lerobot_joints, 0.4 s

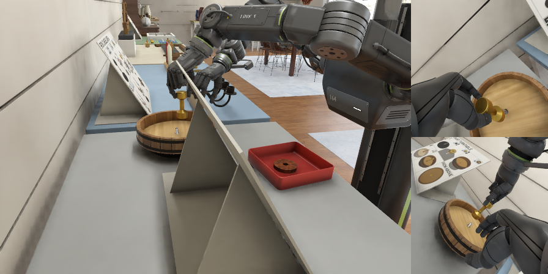R joints -41 143 35 116 43 -12 84, 550 -90 108, 27 21 -94, 74 58 34, 40, tips 13 13 105, 18 65 105, 4 65 105, -10 65 102, -23 68 92. L joints 115 6 -108 64 85 -74 70, 644 -3 152, 0 0 -100, -98 -19 1, 15, tips 11 -18 105, 13 -55 105, 5 -38 53, -9 -36 47, -18 -35 43. Torso joints 541. Base. Camera 758 753 366, -22 -89 -41, -97 23 1
{"right_j1.pos": -41.0, "right_j2.pos": 143.4, "right_j3.pos": 35.3, "right_j4.pos": 115.7, "right_j5.pos": 42.8, "right_j6.pos": -12.0, "right_j7.pos": 84.0, "right_grip.pos": 49, "right_thumb_x.pos": 12.7, "right_thumb_y.pos": 12.9, "right_thumb_z.pos": 104.6, "right_index_x.pos": 17.6, "right_index_y.pos": 65.4, "right_index_z.pos": 105.2, "right_middle_x.pos": 3.8, "right_middle_y.pos": 65.4, "right_middle_z.pos": 105.3, "right_ring_x.pos": -10.1, "right_ring_y.pos": 65.4, "right_ring_z.pos": 101.9, "right_little_x.pos": -22.6, "right_little_y.pos": 67.5, "right_little_z.pos": 91.9, "left_j1.pos": 115.3, "left_j2.pos": 5.9, "left_j3.pos": -107.6, "left_j4.pos": 64.5, "left_j5.pos": 84.5, "left_j6.pos": -73.9, "left_j7.pos": 70.4, "left_grip.pos": 19, "left_thumb_x.pos": 11.2, "left_thumb_y.pos": -18.3, "left_thumb_z.pos": 104.6, "left_index_x.pos": 12.5, "left_index_y.pos": -54.8, "left_index_z.pos": 105.1, "left_middle_x.pos": 5.4, "left_middle_y.pos": -37.7, "left_middle_z.pos": 52.8, "left_ring_x.pos": -9.0, "left_ring_y.pos": -35.8, "left_ring_z.pos": 47.2, "left_little_x.pos": -18.3, "left_little_y.pos": -34.8, "left_little_z.pos": 42.7, "t1.pos": 541.3, "forward.pos": 0.0, "left.pos": 0.0, "turn_left.pos": 0.0}

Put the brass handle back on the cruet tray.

{"right_j1.pos": -41.0, "right_j2.pos": 143.4, "right_j3.pos": 35.3, "right_j4.pos": 115.8, "right_j5.pos": 42.7, "right_j6.pos": -12.1, "right_j7.pos": 84.0, "right_grip.pos": 50, "right_thumb_x.pos": 12.8, "right_thumb_y.pos": 12.9, "right_thumb_z.pos": 104.6, "right_index_x.pos": 17.3, "right_index_y.pos": 65.5, "right_index_z.pos": 104.7, "right_middle_x.pos": 3.8, "right_middle_y.pos": 65.8, "right_middle_z.pos": 105.7, "right_ring_x.pos": -10.1, "right_ring_y.pos": 65.1, "right_ring_z.pos": 101.9, "right_little_x.pos": -22.7, "right_little_y.pos": 67.5, "right_little_z.pos": 91.9, "left_j1.pos": 112.4, "left_j2.pos": 3.3, "left_j3.pos": -109.0, "left_j4.pos": 60.6, "left_j5.pos": 82.3, "left_j6.pos": -73.2, "left_j7.pos": 72.9, "left_grip.pos": 0, "left_thumb_x.pos": 12.7, "left_thumb_y.pos": -36.4, "left_thumb_z.pos": 100.3, "left_index_x.pos": 15.2, "left_index_y.pos": -37.3, "left_index_z.pos": 99.2, "left_middle_x.pos": 5.4, "left_middle_y.pos": -37.8, "left_middle_z.pos": 52.8, "left_ring_x.pos": -9.1, "left_ring_y.pos": -36.1, "left_ring_z.pos": 47.1, "left_little_x.pos": -17.9, "left_little_y.pos": -34.8, "left_little_z.pos": 42.6, "t1.pos": 541.4, "forward.pos": -0.1, "left.pos": -0.1, "turn_left.pos": 0.0}
